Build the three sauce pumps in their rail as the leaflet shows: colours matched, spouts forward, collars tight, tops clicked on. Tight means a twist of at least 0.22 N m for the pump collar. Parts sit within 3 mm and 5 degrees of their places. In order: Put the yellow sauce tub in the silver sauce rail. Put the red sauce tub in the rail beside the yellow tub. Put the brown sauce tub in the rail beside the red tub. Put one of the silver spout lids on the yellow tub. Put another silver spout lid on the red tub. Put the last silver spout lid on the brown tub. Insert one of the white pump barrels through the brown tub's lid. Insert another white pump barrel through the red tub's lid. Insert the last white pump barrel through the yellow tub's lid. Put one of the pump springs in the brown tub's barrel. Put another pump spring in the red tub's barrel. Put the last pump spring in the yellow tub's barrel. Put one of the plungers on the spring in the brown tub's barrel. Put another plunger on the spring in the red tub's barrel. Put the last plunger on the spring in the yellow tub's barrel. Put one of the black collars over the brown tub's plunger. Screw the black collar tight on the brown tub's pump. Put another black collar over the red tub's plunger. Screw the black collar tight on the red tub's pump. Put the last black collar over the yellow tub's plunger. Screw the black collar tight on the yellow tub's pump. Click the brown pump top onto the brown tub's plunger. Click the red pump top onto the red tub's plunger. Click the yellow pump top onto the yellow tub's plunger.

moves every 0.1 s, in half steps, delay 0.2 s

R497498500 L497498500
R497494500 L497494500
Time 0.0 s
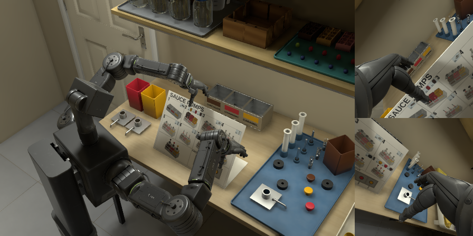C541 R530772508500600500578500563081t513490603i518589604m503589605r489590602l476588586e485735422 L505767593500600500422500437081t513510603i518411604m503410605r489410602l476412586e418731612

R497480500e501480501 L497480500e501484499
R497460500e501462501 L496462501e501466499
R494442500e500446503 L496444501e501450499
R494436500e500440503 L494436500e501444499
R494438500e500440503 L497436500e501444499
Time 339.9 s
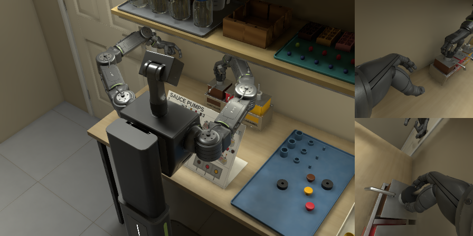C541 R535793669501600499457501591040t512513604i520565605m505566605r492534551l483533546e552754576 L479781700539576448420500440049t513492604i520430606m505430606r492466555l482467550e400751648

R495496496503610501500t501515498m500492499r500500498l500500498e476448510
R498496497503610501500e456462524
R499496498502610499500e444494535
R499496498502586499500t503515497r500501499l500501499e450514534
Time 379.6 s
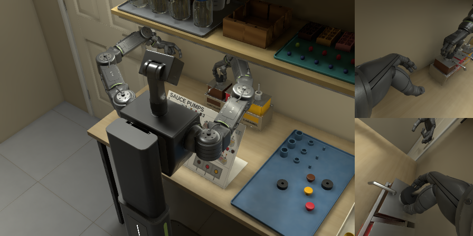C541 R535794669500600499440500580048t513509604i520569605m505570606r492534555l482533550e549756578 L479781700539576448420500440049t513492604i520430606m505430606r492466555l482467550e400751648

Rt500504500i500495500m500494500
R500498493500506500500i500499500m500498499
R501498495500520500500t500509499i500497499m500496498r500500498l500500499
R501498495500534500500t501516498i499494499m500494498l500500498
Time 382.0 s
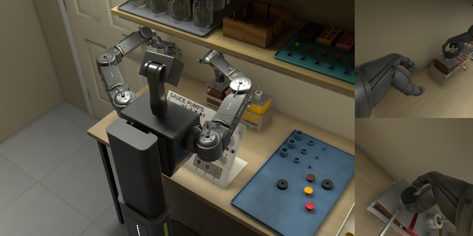C541 R535794669499600500555501583039t509513604i520564605m505565605r492535548l482534543e549747577 L479781700539576448420500440049t513492604i520430606m505430606r492466555l482467550e400752648

R499498498500498500500
Rt504513498i499494499m500494499
Rt502505500i500498500m500498500
Rt500499500i500501500m500501500
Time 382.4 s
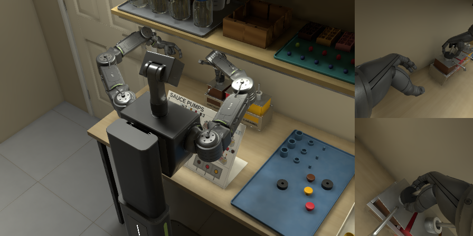C541 R535794669500600499547501588039t512512605i520564605m505564605r492535547l482535543e550746576 L479781700539577449420500440049t513492604i520430606m505430606r492466555l482467550e400752648

Rt500499500i500501500m500501500
Rt500499500i500502500m500502500
Rt501498500i500503500m500503500
Rt501496500i500505500m500505500r500500501l500500501
Rt501495500i500506500m500505500r500500503l500499503
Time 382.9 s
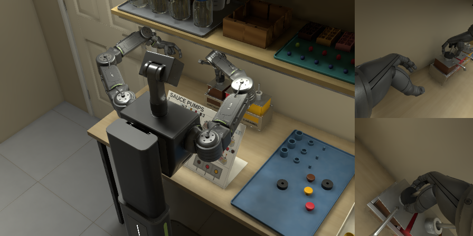C541 R535794669500600499547501588044t511510605i520566605m505566605r492535547l482535543e550746576 L479781700539576449420500440049t513492604i520430606m505430606r492466555l482467550e400752648

Rt501497500i500504500m500504500r500499503
Rt500499500r500499505l500498504
R501498495500498500500l500499502
R501498495500472500500r500500503
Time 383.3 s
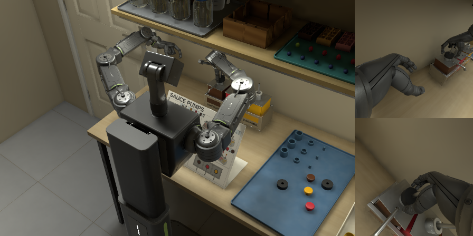C541 R535794669500600499547501588054t513506605i520572606m505572605r492535550l482534545e550746576 L479781700539576448420500440049t513492604i520430606m505430606r492466555l482467550e400752648

R500498496500442500500r500500503l501500503
R502498496503418501500
R502498496503408501500
R503498498503406501500
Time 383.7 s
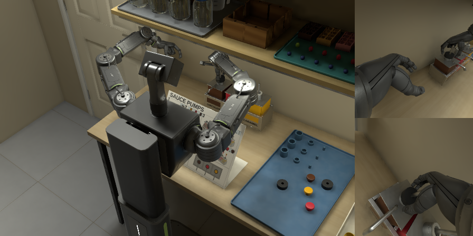C541 R535794669500600499529501596054t512506605i520572606m505572605r492534554l482533548e552747575 L479781700539576448420500440049t513492604i520430606m505430606r492466555l482467550e400752648

R502498499503408501500
R501498497503432501500
R501498497503462501500
hold
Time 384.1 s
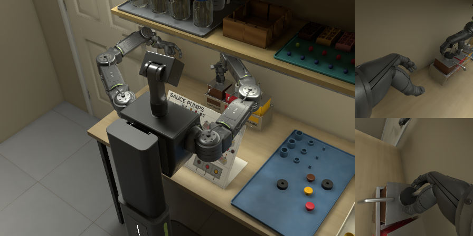C541 R535793669500600499476501597054t512506605i520572606m505572605r492534555l482533550e556753573 L479781700539577449420500440049t513492604i520430606m505430606r492466555l482467550e400752648

hold
hold
hold
Rt500504500i500496500m500495500
hold
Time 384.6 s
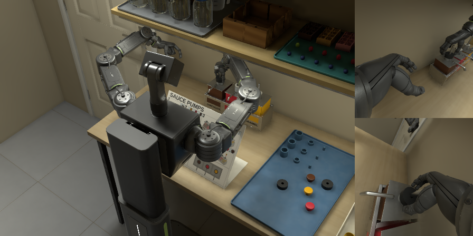C541 R535793669500600500466500594054t512506605i520572606m505572605r492534555l482533550e555755574 L479781700539577449420500440049t513492604i520430606m505430606r492466555l482467550e400752648

Rt500504500i500496500m500495500
Rt500504500i500495500m500495500
Rt500504500i500495500m500495500
Rt500499500i500495500m500495500
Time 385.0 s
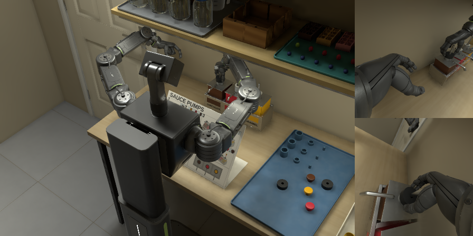C541 R535794669500600500466500594046t513509605i520568606m505567605r492534555l482533550e555755574 L479781700539576448420500440049t513492604i520430606m505430606r492466555l482467550e400752648

Ri500494500m501500500
Rt501513498i499494499m500495498
Rt502528494i498489497m500489496r500500498l500500498
Rt503539487i498483495m499483494
R499498494500502500500t503537488r500500498
